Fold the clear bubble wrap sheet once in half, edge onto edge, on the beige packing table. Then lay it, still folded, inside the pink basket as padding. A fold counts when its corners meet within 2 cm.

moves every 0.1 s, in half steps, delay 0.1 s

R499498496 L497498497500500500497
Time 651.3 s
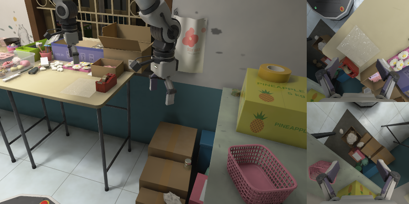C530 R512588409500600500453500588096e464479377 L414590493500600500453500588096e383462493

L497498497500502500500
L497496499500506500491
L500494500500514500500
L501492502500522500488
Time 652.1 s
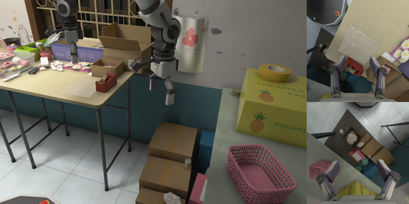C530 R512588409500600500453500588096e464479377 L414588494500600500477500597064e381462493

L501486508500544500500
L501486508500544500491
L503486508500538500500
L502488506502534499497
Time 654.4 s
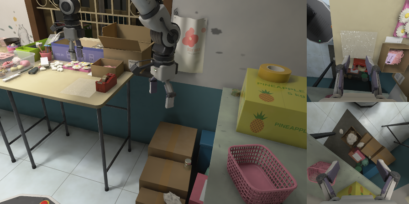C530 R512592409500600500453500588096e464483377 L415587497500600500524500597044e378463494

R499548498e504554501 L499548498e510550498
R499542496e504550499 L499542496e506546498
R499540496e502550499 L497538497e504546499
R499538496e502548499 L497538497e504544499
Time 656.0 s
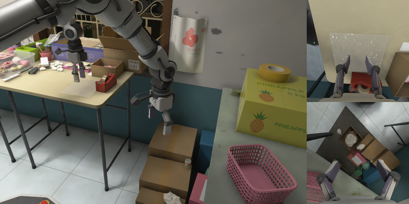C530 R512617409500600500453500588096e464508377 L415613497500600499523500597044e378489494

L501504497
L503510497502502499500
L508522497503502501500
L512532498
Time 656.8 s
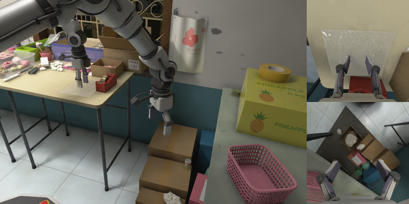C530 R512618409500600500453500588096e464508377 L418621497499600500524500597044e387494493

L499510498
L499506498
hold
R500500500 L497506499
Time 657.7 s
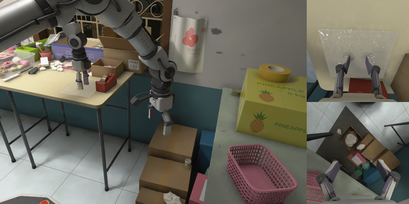C530 R512618409500600500453500588096e464509377 L419622497500600500524500597044e388496493

L493504498500500500490
L493504498500498500490
L492504501500500500490
L492504501502500499490
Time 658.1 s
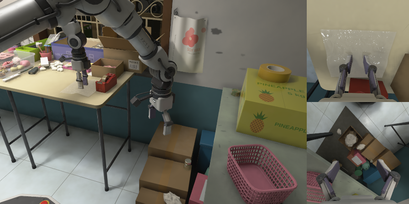C530 R512618409500600500453500588096e464509377 L418622497500600500525500597027e387495493

L491504499500500500490
L493506498501500502491
L494506500501500502492
hold
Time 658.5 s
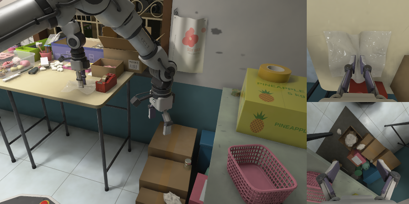C530 R512618409500600500453500588096e464508377 L417622498500600500525500597008e386495494

L493504498500500500495
L493504498
L493502498
L493496498496500501500
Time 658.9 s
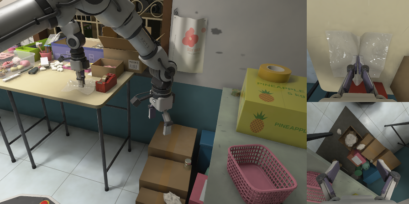C530 R512618409500600500453500588096e464508377 L417622498500600500525500597002e385496495

L490476497489500504500
L487454494479500506500
L485440488469500507500
L483438483463500509500
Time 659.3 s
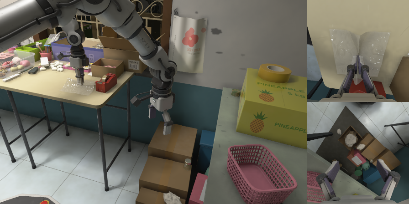C530 R512618409500600500453500588096e464508377 L415618498498600493525507597002e380494496

L486446478459500510500
L488460472457500511500
L490472467457500511500
L490478467459500510500
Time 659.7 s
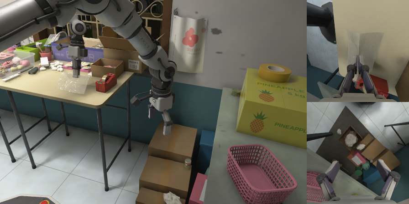C530 R512617409500600500453500588096e464508377 L412608494492594467523534591002e372493499

L488478468459500510500
L488478468459500510500
L491480469461500510500
L492486473465500508500
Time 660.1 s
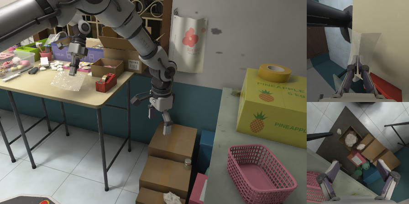C530 R512618409500600500453500588096e464508377 L411604488485581443520559578002e374497501

L495506485475500507500
L497528499486500503500
L502546518502500499500
L507552531518500496500
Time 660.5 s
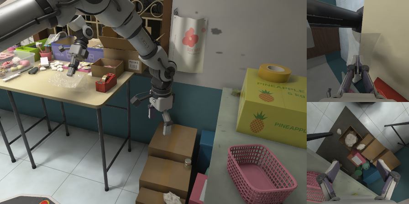C530 R512618409500600500453500588096e464508377 L410605485482569430517573566002e378503503

L507550538530500494500
L507542536537500491500
L506532528541500490500
L504522518541500490500
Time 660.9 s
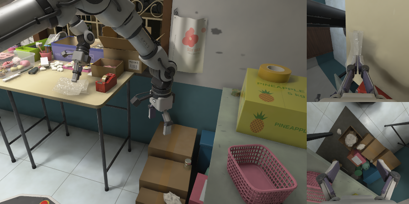C530 R512618409500600500453500588096e464508377 L412615493485579441520561577002e380506504

L504514511541500490500
L502512510542500491500
L501512508542500491500
L499512504541500490500
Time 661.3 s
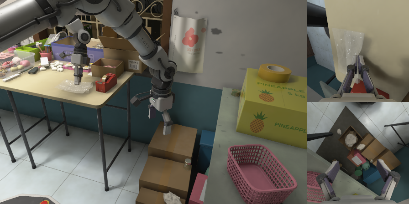C530 R512618409500600500453500588096e464508377 L412619496491593465523536590002e378501502

L500510500541500490500
L499510496537500491500
L498508494529500492500
L498504494519500493500
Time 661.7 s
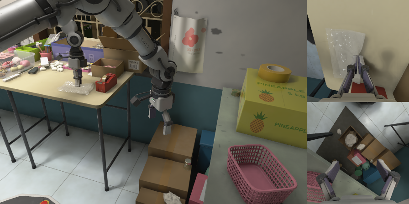C530 R512618409500600500453500588096e464508377 L413622497497600492525509597002e380497498

L499502496509500497500
hold
hold
L499502504500500500510
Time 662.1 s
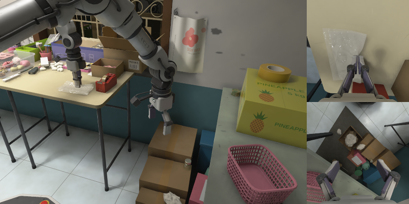C530 R512618409500600500453500588096e464508377 L413622496500600500525500597002e382495497

L502502510500500500524
L501502515
L501504515501498502514
L500502511
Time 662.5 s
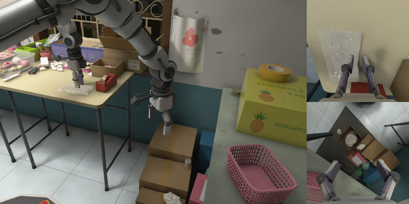C530 R512618409500600500453500588096e464508377 L413622498500600500525500597026e381496497

L501502508503500501505
L499496504
L499486503
L497474497
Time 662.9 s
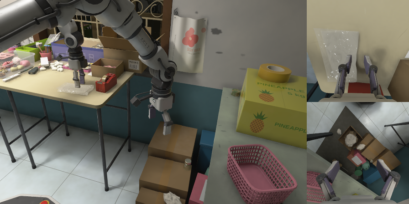C530 R512618409500600500453500588096e464509377 L414622500500600500525500597034e381496498

L495464491
L494466489
L497476491
hold
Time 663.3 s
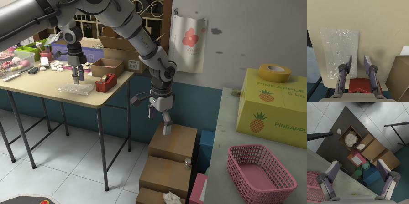C530 R512617409500600500453500588096e464508377 L413616499500600501525499597034e377492496

L499496496
hold
hold
L516498496
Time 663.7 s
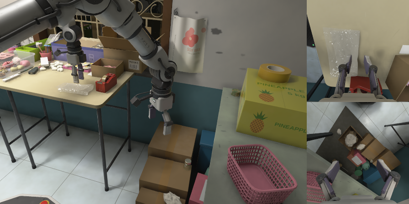C530 R512618409500600500453500588096e464508377 L413615499499600501525499597034e377491496

L535498498
L557500499500498500500
L565504498
L551510501499498498500
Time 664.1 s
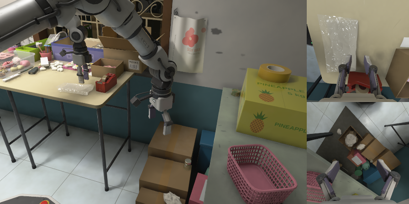C530 R512618409500600500453500588096e464508377 L422615499499600501524500597034e385491491

L527518505
L508522510
L502520512
L502518510
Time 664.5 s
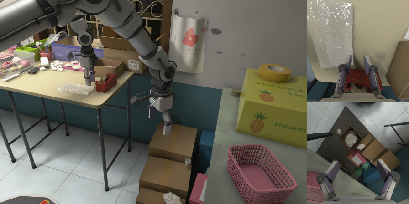C530 R512618409500600500453500588096e464508377 L427619500499600500523500597034e393494488

L501516508
L499514504
L498510501
hold
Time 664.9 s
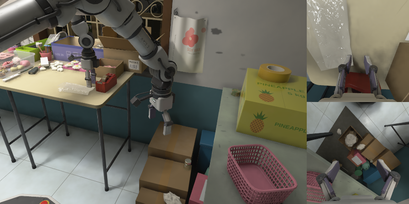C530 R512618409500600500453500588096e464508377 L428622502500600500523500597035e394497490

L500504500
L500500500
L498490501
L496474499
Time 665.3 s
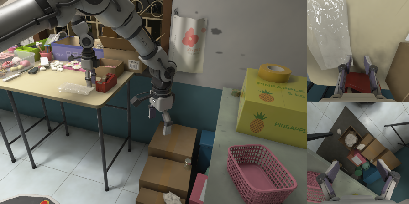C530 R512618409500600500453500588096e464509377 L428622502500600500523500597034e394497490

L489458498
L462460495
L439474495
L435488496
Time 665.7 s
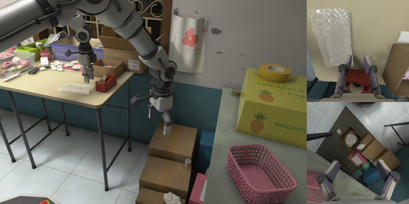C530 R512618409500600500453500588096e464508377 L423616502500600500523500597034e388493491

L446494498
L470496498
hold
L497498497
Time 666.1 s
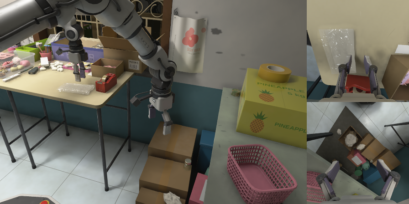C530 R512618409500600500453500588096e464508377 L415615502500600500524500597034e375492497

hold
hold
L500498489
L506498475
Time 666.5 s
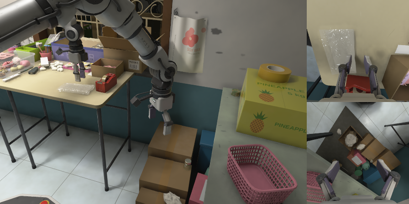C530 R512618409500600500453500588096e464508377 L414615502500600500523500597034e375492497

L513498453
L519500436
L524500425
L526500425
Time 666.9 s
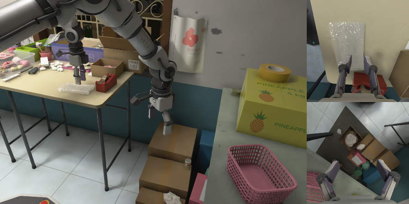C530 R512618409500600500453500588096e464508377 L418615492499600501523499597034e384489490

L524498425
L522498431
L514500444
L508500463
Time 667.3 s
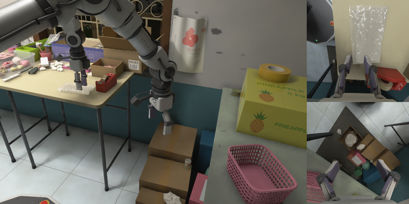C530 R512618409500600500453500588096e464508377 L423615478499600501523499597034e399485473

L502500482
hold
hold
hold
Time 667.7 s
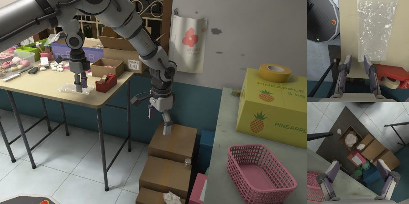C530 R512618409500600500453500588096e464508377 L424615475500600501523499597034e404485466

hold
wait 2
L498498501
hold
hold
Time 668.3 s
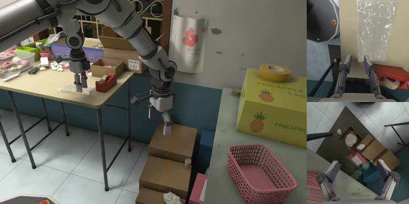C530 R512618409500600500453500588096e464508377 L424615475500600500523500597034e403485467

hold
L499506504
L501514508
L500522513
L501524515
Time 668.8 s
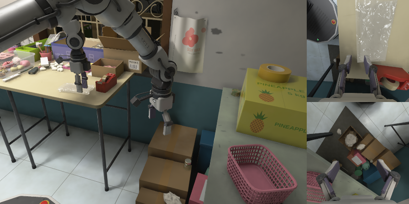C530 R512618409500600500453500588096e464508377 L424616476500600500523500597034e403486469

L500524513
L500522506
L499518504
L498512501
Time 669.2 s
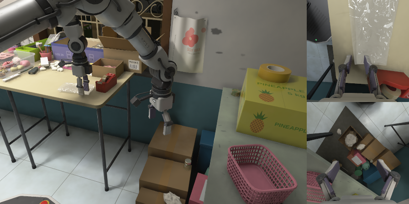C530 R512618409500600500453500588096e464508377 L425621479500600500523500597034e405491473

L497506499
L497506499
hold
hold
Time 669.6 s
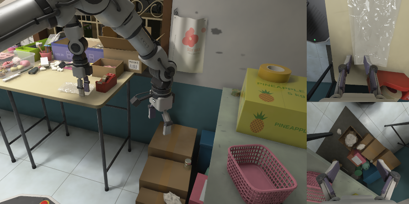C530 R512618409500600500453500588096e464508377 L425622479500600501523499597034e406492473

L497502499
L495494498
L493480498
L490464502
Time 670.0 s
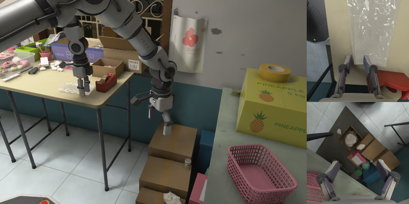C530 R512618409500600500453500588096e464509377 L425622479500600501523499597034e405491473

L486460503
L486466503
L490482502
hold
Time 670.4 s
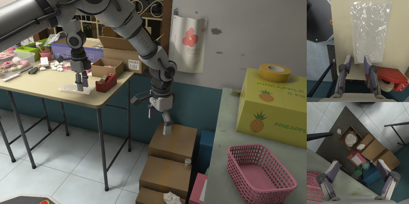C530 R512617409500600500453500588096e464508377 L423615479500600500523500597034e400486473

hold
hold
hold
L484498514500498500500
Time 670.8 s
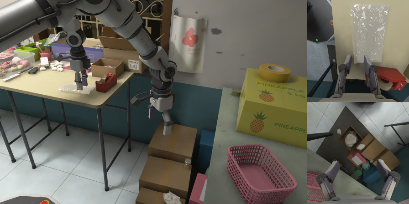C530 R512618409500600500453500588096e464508377 L423615480500600500523500597034e399485473

L469498532500496500500
L451500554500494500500
L441500566502494499500
L435500572503494501500
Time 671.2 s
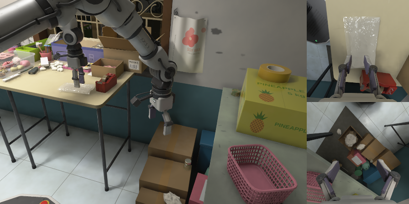C530 R512618409500600500453500588096e464508377 L417615487500600499521501598034e390486483

L435500572503494501500
L440502569503494501500
L447506559503494501500
L464516543
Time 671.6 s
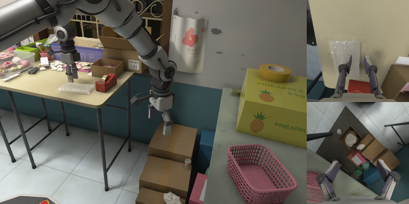C530 R512618409500600500453500588096e464508377 L405615502501600499517501599034e363494503

L483524523
L495526510
L500524506
L499520503
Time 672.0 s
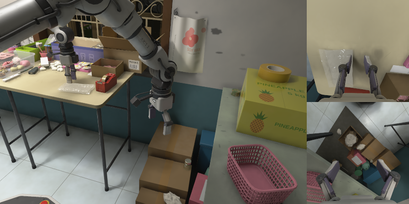C530 R512618409500600500453500588096e464509377 L401620507500600500516500599034e356500508

L498514501
L497506499
hold
L497504499
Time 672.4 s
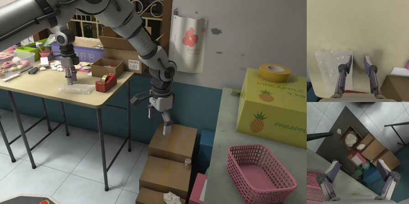C530 R512617409500600500453500588096e464508377 L401622507500600500516500599034e358502509

L497498499
L499480498
L504462494
L523458481
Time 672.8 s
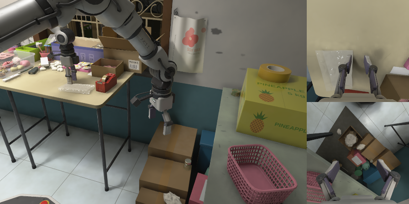C530 R512618409500600500453500588096e464509377 L402620507500600500516500599034e357501508

L544468469
L551484465
L544494469
L526498482
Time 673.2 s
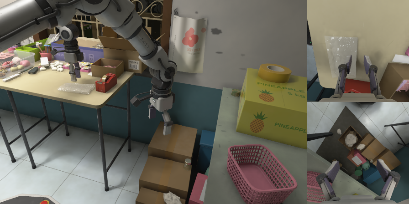C530 R512618409500600500453500588096e464508377 L410615502499600501516499599034e368493501

L508498493
hold
hold
hold
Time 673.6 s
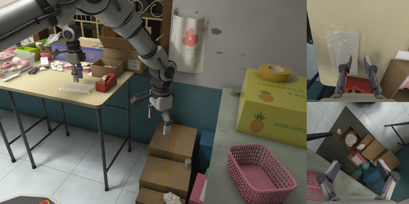C530 R511617409500600500453500588096e464508377 L412615501500600500516500599034e373492498

hold
L499498496
hold
L499498496
hold
L499498496
